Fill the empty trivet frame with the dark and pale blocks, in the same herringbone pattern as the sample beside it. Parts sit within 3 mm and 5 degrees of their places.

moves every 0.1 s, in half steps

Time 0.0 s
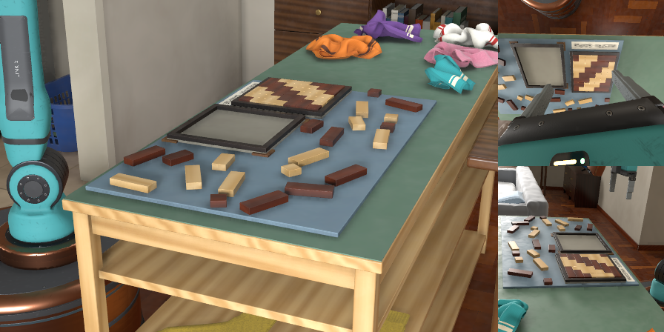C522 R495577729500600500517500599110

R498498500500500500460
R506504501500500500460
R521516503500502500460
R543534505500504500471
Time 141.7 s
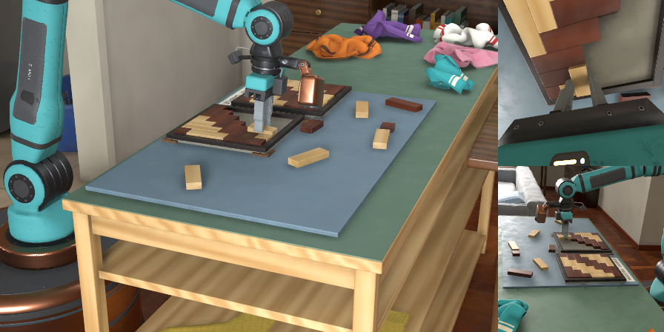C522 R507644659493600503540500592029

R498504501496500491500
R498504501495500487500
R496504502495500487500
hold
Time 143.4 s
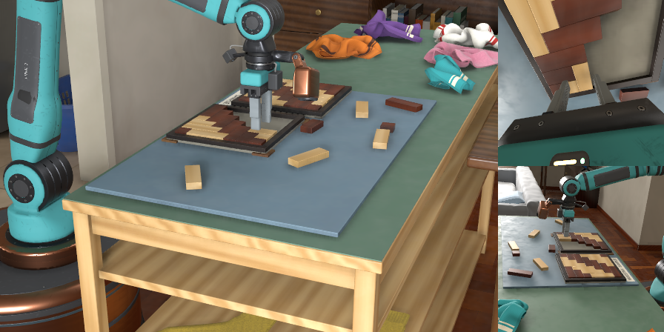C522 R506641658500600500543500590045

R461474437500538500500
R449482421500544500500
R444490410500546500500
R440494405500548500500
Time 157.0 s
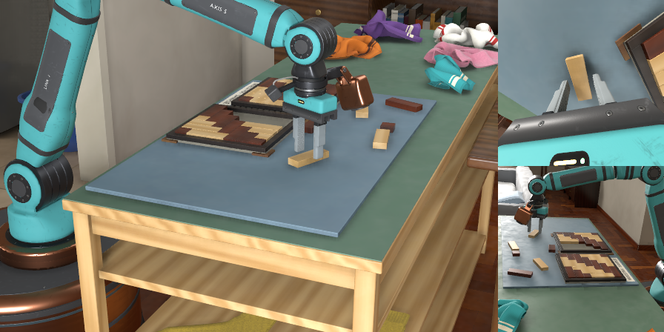C522 R531647627500600500435500576045

hold
hold
R499498502500500500460
R499498502500500500460
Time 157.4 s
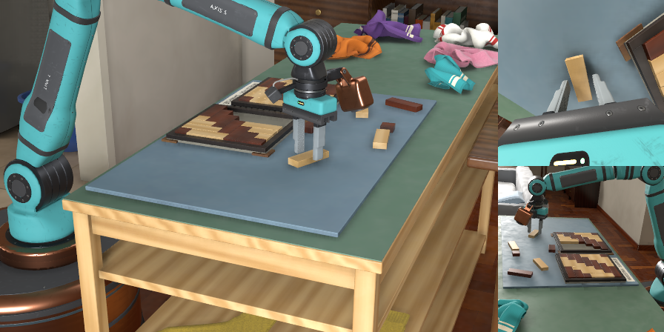C522 R531648627500600500435500576033

R499498502500500500460
R499498502500500500490
R499498502498500499490
R499498502498500499490
hold
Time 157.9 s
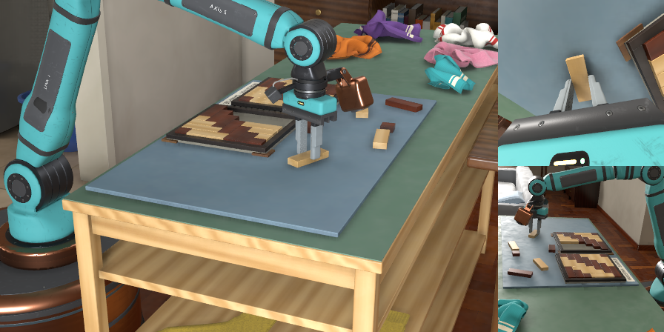C522 R531648627500600500435500576029

R499498502500500500500
hold
hold
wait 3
R499484502
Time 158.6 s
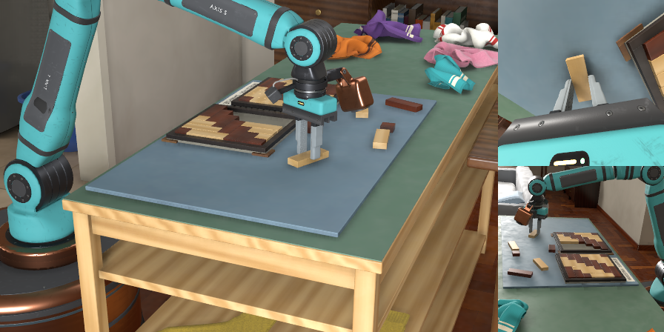C522 R531648627500600500435500576029

R497470503
R491452513500508500500
R485446527500520500500
R476450543500532500500
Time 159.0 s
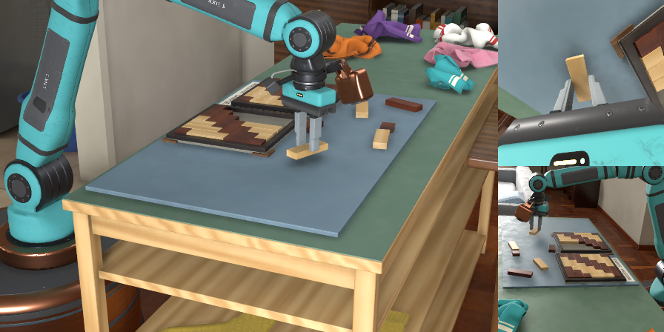C522 R530643629500600500437500578029

R468460559500542500500
R461474573500546500500
R456486583500550500500
R453494588500550500500
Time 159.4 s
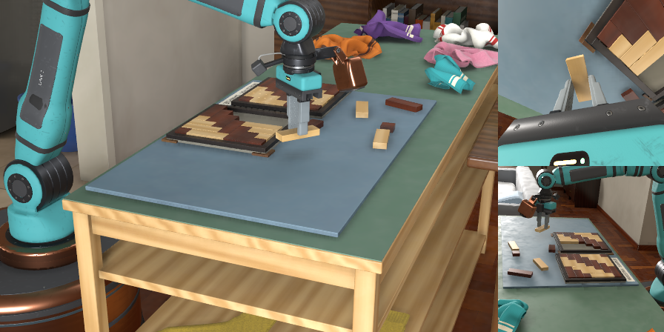C522 R525638639500600500457500590029

R450498592500550500500
R449496592500550500500
R449496591500550500500
R450496591500550500500
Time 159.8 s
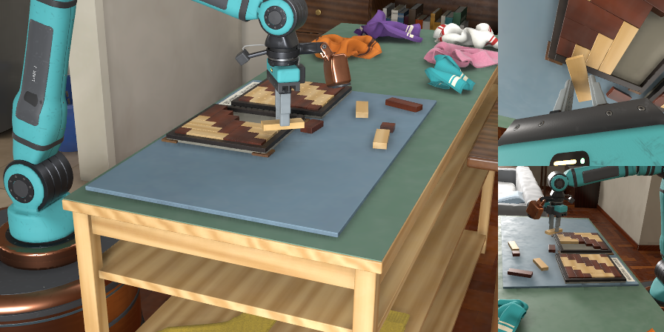C522 R518638651500600500480500598029

R451498589500550500500
R452498590500550500500
R450502589500550500500
R454504582500550500500
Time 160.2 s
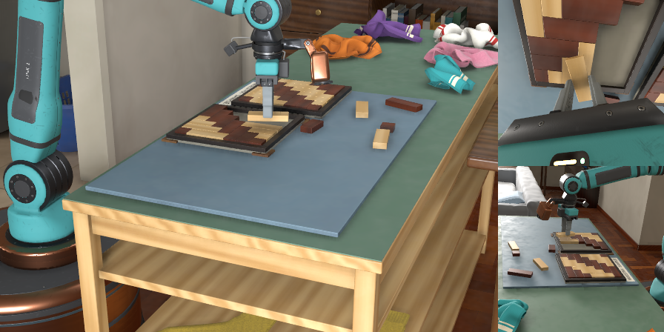C522 R510638667500600500511500599029

R458510573500548500500
R468512557502542500500
R478516541502534499500
R485510526
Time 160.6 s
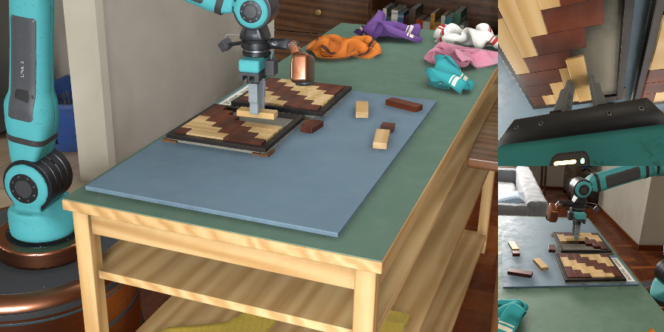C522 R504640676500600500533500594029

R492506512500512500500
hold
R498498501
hold
hold
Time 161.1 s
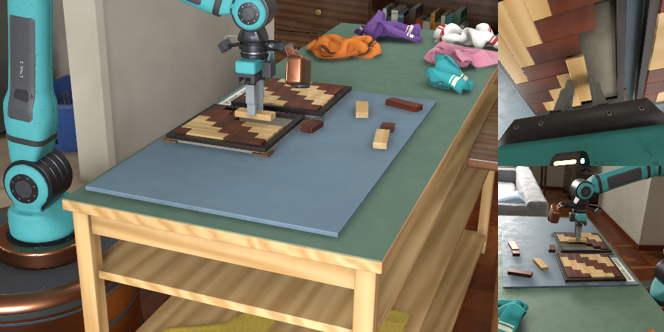C522 R503641678500600500540500592029

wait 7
R499504498
R499512498
R499520498
R498522501
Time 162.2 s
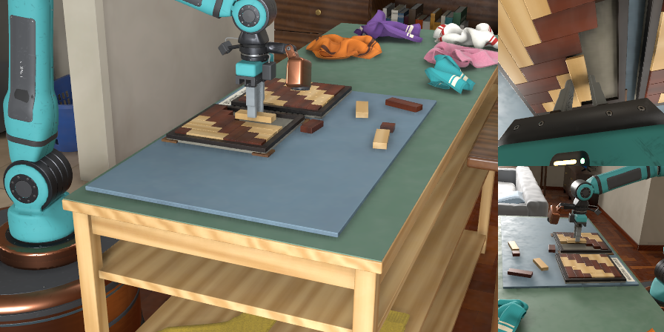C522 R503642678500600500540500592029

R493518499
R490510498
R489504496
hold
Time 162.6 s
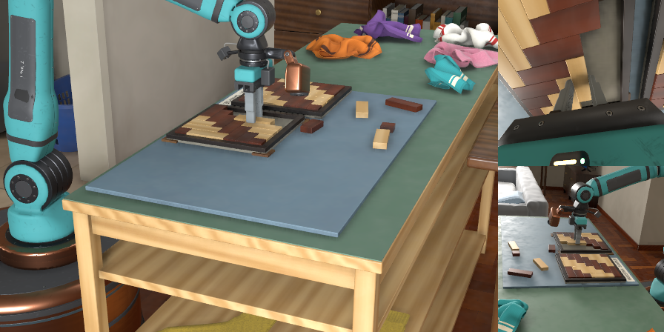C522 R503645678500600500540500592029

hold
R497498499
R498498501
R500498500
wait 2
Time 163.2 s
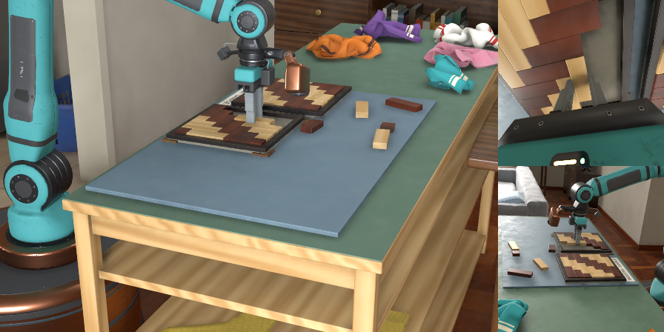C522 R503645678500600500540500592029

R498498501500500500516
hold
R498498501
hold
R498492501
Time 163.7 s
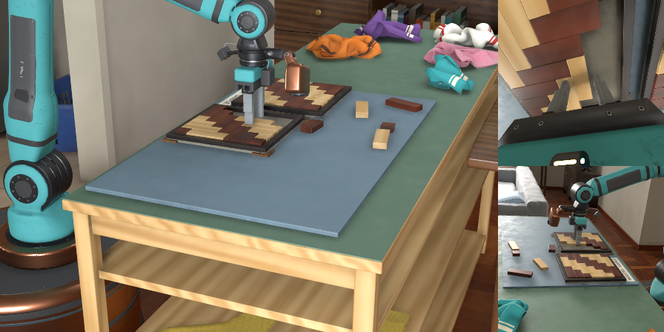C522 R503645678500600500540500592045

R498480501
R505470502500504500500
R517462508500514500500
R536464517500526500500
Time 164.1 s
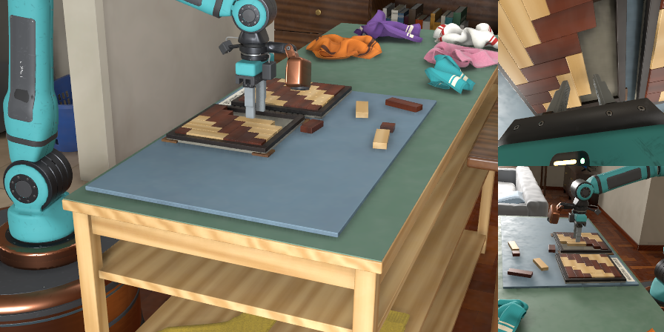C522 R504641678500600500543500590045

R556470525500538500500
R573480533500546500500
R585488539500550500500
R593494542500550500500
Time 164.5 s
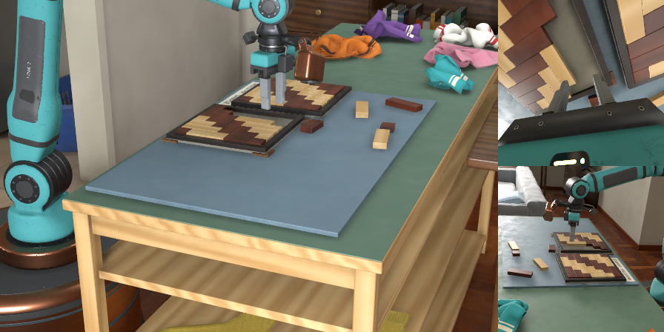C522 R515638683500600500564500577045

R597496544500550500500
R601498544500550500500
R599498544500550500500
R600498543500552500500
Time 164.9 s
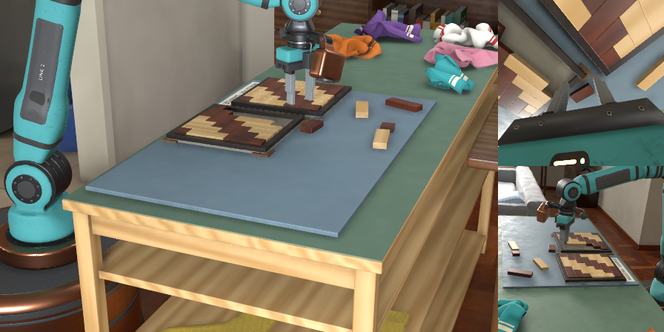C522 R531638690500600500582500557045

R599498544500552500500
R600498544500552500500
R599498544501550498500
R600500545501550498500
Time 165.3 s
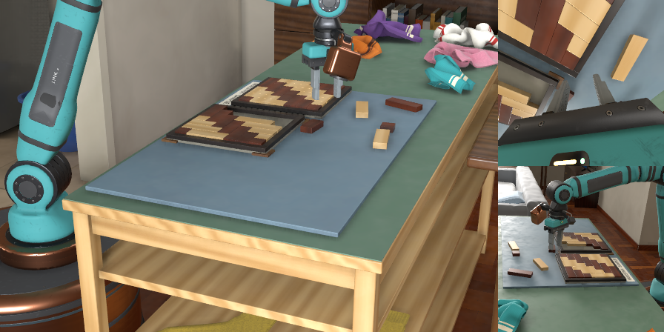C522 R547638697499600500595501531045

R599502545501550498500
R594506542500550500500
R586512539500552500500
R570516530500548500500
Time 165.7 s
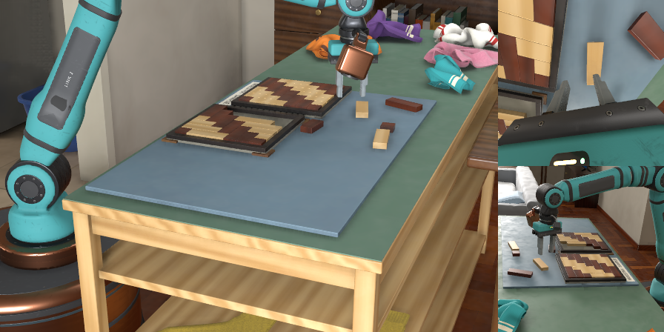C522 R560639702499600500600501507045

R552520524500540498500
R534518516500528498500
R516512507
hold
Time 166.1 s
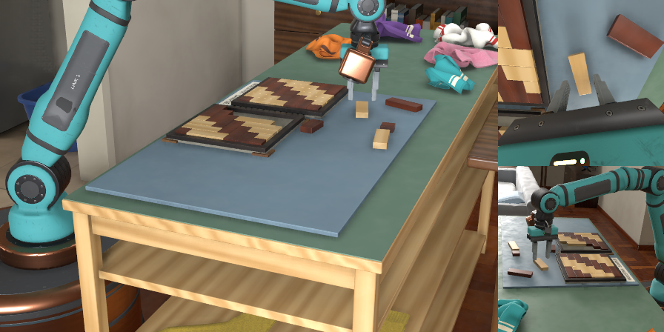C522 R568643706500600500599500488045

hold
hold
hold
hold
hold
hold
R498496498
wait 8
R498510502
R498522502
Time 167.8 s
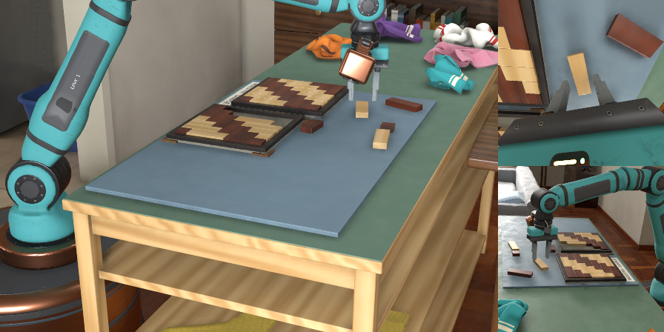C522 R568643705500600500599500488045

R498528502
R498526500
R498516500
hold
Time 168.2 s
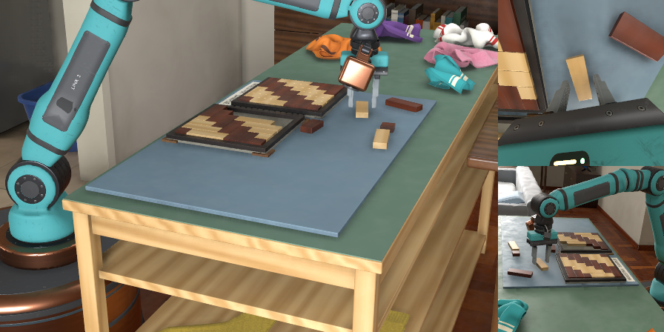C522 R568647706500600500599500488045

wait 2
R498498500500500500460
R498498500500500500460
R498498500500500500460
hold
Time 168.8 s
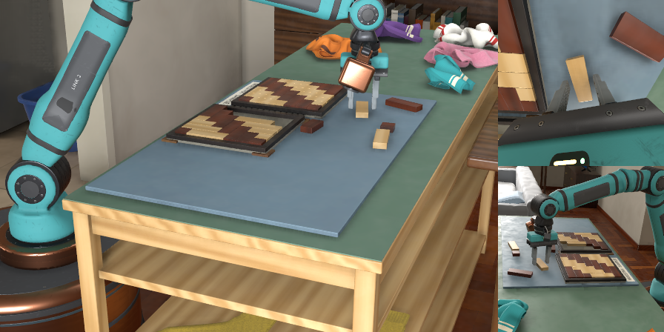C522 R568648706500600500599500488042

hold
R498496498500500500470
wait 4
R498484500
R496470500500498500500
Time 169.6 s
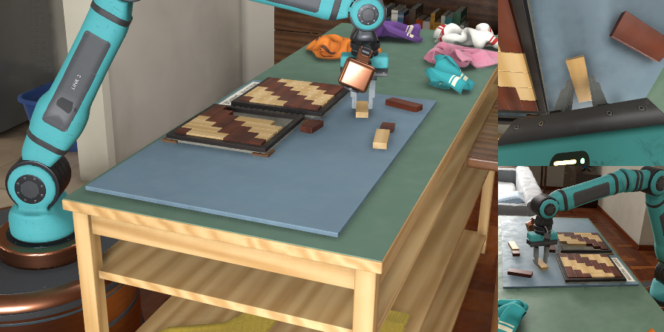C522 R568648706500600500599500488029

R486454498500490500500
R471448493500480500500
R448452486500468500500
R430460482500458500500
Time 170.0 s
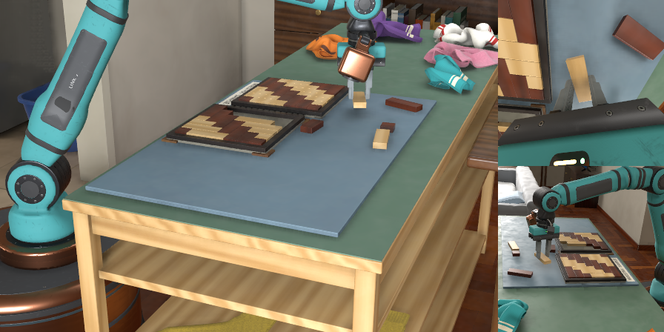C522 R565641705500600500600500496029

R413476475500452500500
R403486474500450500500
R396494472500450500500
R393496473500450500500
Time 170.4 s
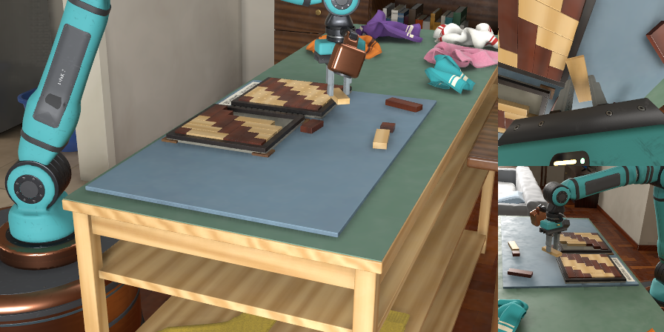C522 R551638701500600500597500523029

R391496473500450500500
R392496471500450500500
R390498473500448500500
R392498472500448500500
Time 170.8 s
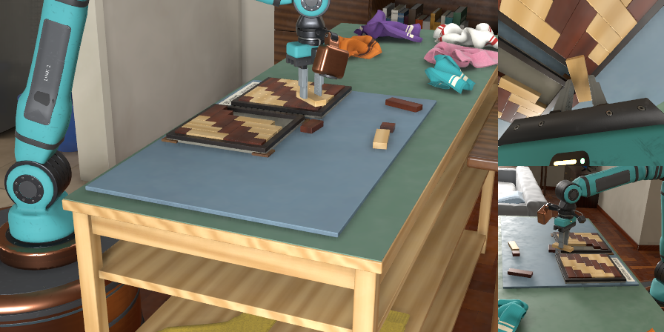C522 R534638697500600500587500549029

R392498472500448500500
R392496472499450502500
R392498473499450502500
R393500473499450501500
